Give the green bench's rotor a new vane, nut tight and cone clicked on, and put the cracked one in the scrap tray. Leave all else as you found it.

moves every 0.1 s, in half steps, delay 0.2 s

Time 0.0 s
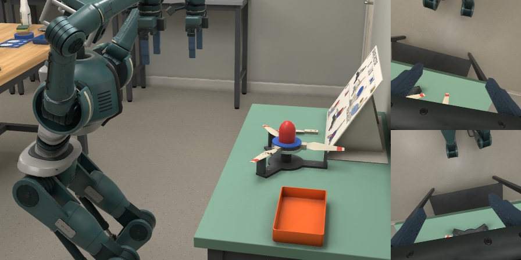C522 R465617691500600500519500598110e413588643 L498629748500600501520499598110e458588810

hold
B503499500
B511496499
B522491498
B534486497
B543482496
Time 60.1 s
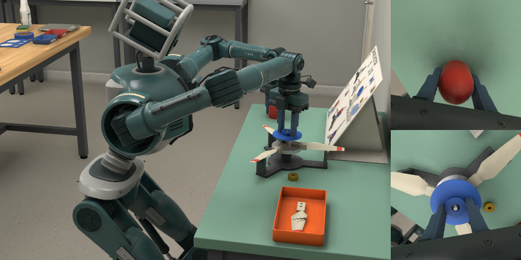C522 R566672672500600500573500432034e517617615 L570694772500600500573500431049e514643822

R500516500
hold
hold
R500502500500498500510
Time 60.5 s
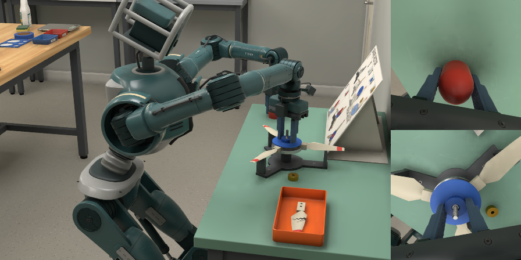C522 R566677672500600500573500432035e517619614 L570694772500600500573500431049e514643822

R500500500500498500514
hold
hold
hold
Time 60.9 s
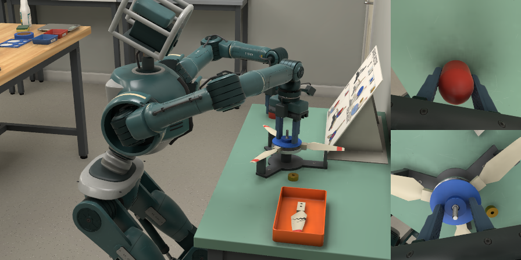C522 R566677672500600500573500432048e517619614 L570694772500600500573500431049e514643822

R499496499
R499478496501494499500
R499458490501482499500
R503458468500460500500e485486484
R505470444499440501500
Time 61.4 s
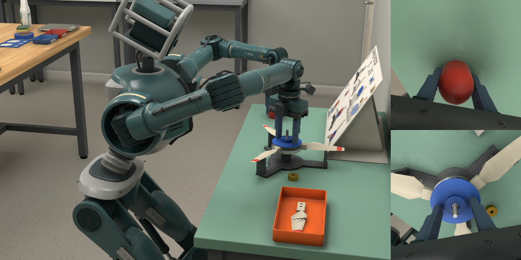C522 R565676672500600500574500432048e517618614 L570694772500600500573500431049e514643822

R505490429500426500500
R504510425500418500500
R503528429500416500500
R502540438500414500500
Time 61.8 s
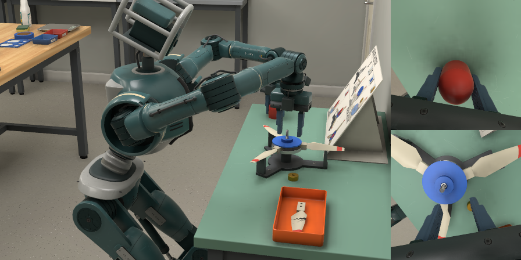C522 R566668663500600500592500461048e514618607 L570694772500600500573500431049e514643822

R503556448500414500500
R503568459500418500500
R501566475499436499500e498532480
R500556489499456499500
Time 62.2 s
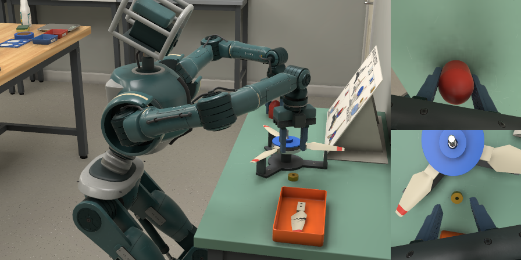C522 R567677648500600501595500530048e511627597 L570694772500600500573500431049e514643822

R500532497500478500500
hold
hold
hold
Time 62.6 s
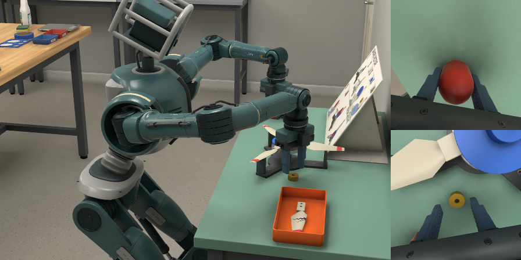C522 R567688644500600500579500561048e511633594 L570694772500600500573500431049e514643822

R503514500
R504528502499502501500
R501532501
R501524501
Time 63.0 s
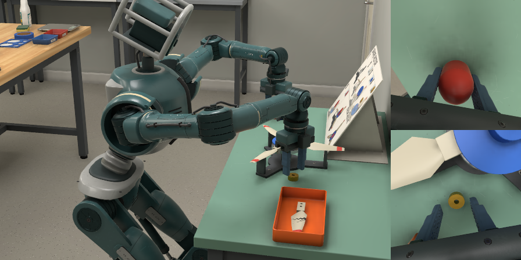C522 R567690644500600500579500561048e511633594 L570694772500600500573500431049e514643822

R500514500
R500506500
hold
hold
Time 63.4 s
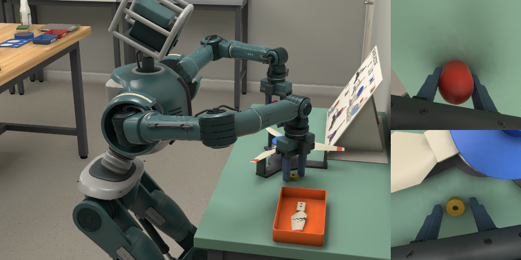C522 R568695645500600500579500561048e512636594 L570694772500600500573500431049e514643822

R500500500500500500460
R500500500500500500460
R500500500500500500460
R500500500500500500466
hold
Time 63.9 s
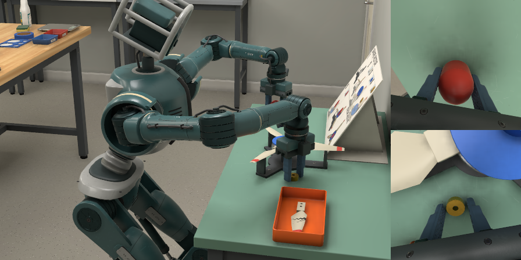C522 R568695645500600500580500561034e512636594 L570694772500600500573500431049e514643822

hold
R500494500500498500500
R500470503500486500500
R501442507499470499500
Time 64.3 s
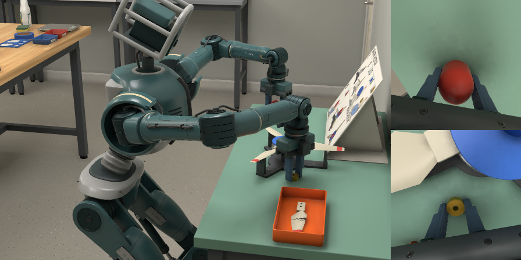C522 R568695645500600500580500561028e512636594 L570694772500600500573500431049e514643822

R499422520499446499500
R497414532500426500500
R497418544501416501500
R498428551500414500500e514470539
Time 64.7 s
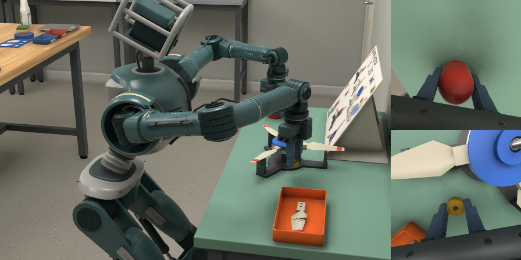C522 R568684646500600499564500577028e512632595 L570694772500600500573500431049e514643822

R498438559500414500500e517472544
R496444566500416500500e521480549
R496458572500422500500e522484553
R496474572500432500500
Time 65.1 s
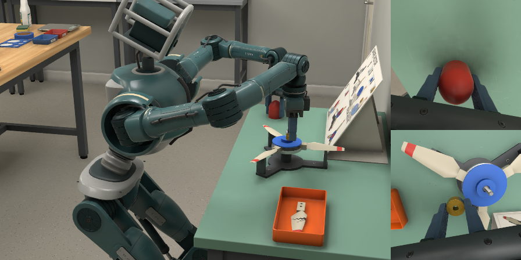C522 R567668657500600500506500600028e515626603 L570694772500600500573500431049e514643822

R497498552500452500500
R497518530500472500500
R500518511500486500500
hold
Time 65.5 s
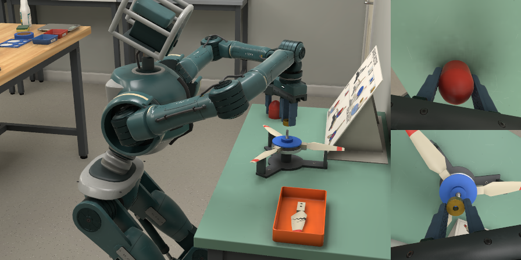C522 R566663671500600500458500591028e519624614 L570694772500600500573500431049e514643822

R500500500
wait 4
R500500497
hold
hold
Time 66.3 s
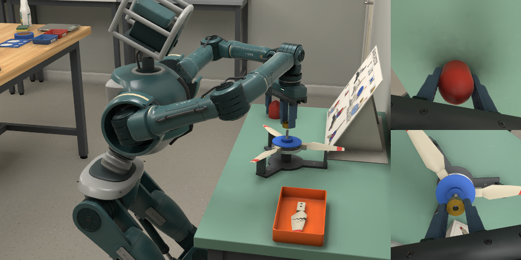C522 R566665673500600500453500588028e520625614 L570694772500600500573500431049e514643822

hold
R500508500
R500516500501500501500
R500520500
R501518501
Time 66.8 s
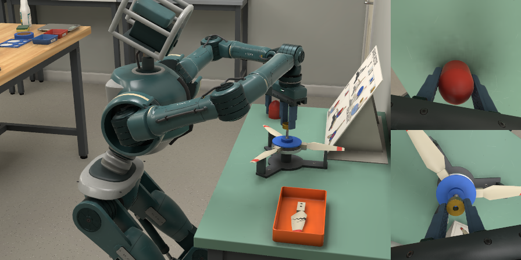C522 R566666672500600500453500588028e520625614 L570694772500600500573500431049e514643822

R500510500
hold
hold
R500516500
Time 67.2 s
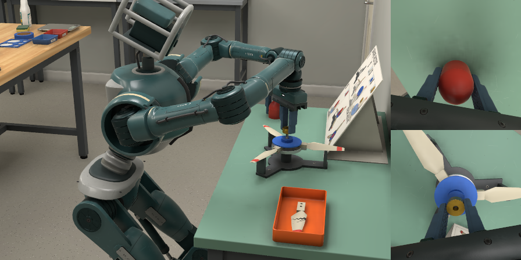C522 R566669672500600500453500588028e521627613 L570694772500600500573500431049e514643822

R500530500500508500500
R500524500500550500500
R500508500500594500500
R500504500500616500500e493484498
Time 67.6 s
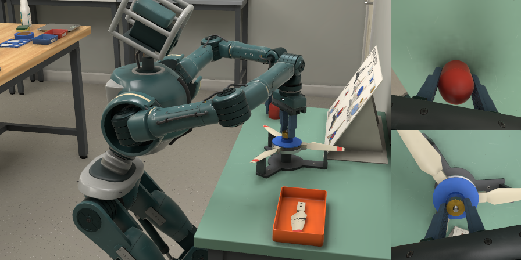C522 R566673672500600500458500591028e521629613 L570694772500600500573500431049e514643822

R500504500500620500500
R500504500500622500500
R500504500500622500500e491478503
R499504501500622500500
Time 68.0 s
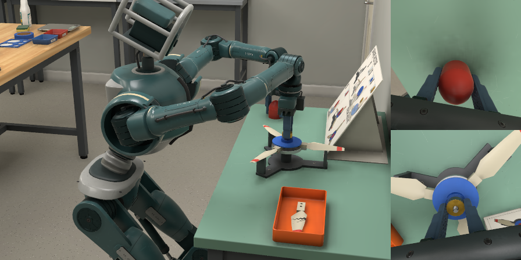C522 R566673672500600500540500592028e520626613 L570694772500600500573500431049e514643822

R500504503500622500500
R500504503500622500500
R500504503500620500500e491476508
R500504503500620500500
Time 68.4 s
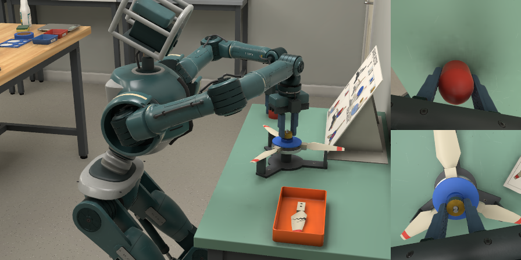C522 R566673672500600500597500526028e518622613 L570694772500600500573500431049e514643822

R501504501500620500500
R503502503500622500500
R503502503500622500500e490472515
R503502503500622500500
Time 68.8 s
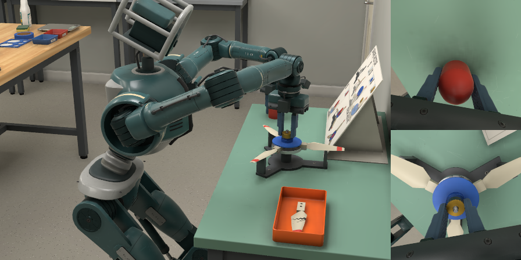C522 R566673672500600500587500451028e516617615 L569694772500600500573500431049e514643822

R503502503500622500500
R503502503500622500500
R504502502500622500500e488472519
R503502500500622500500
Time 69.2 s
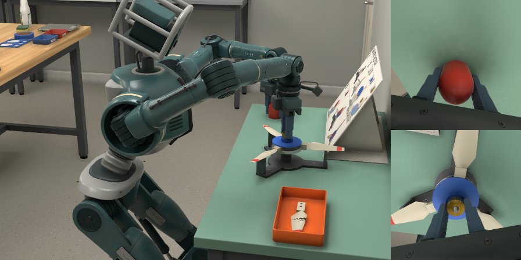C522 R565673672500600500505500400028e514611617 L569694772500600500573500431049e514643822

R503502500500622500500
R503502500500622500500
R501502501500622500500e483470529
R501502501500620500500
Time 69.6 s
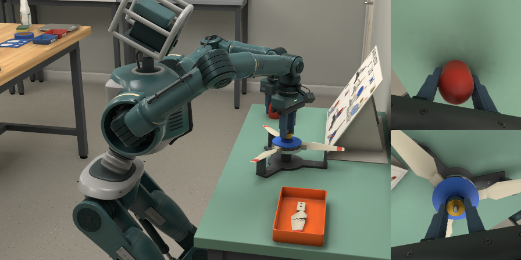C522 R566673672499600500426500433028e512606621 L570694772500600500573500431049e514643822

R500502500500620500500
R500502500500620500500
R500502500500612500500
R500502500500570500500
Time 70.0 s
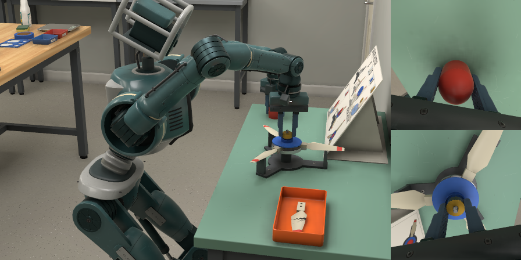C522 R566673672500600500400500505028e508600627 L570694772500600500573500431049e514643822

R499502501500526500500
hold
hold
R497502500501500501514
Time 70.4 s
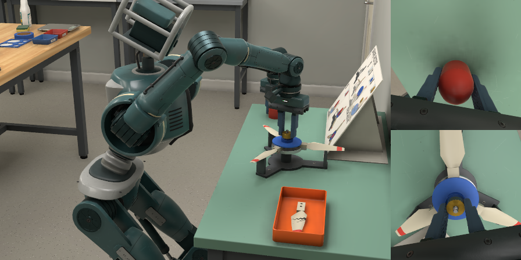C522 R566673672500600500417500556028e506597632 L570694772500600500573500431049e514643822

hold
hold
hold
R501498501500490500500
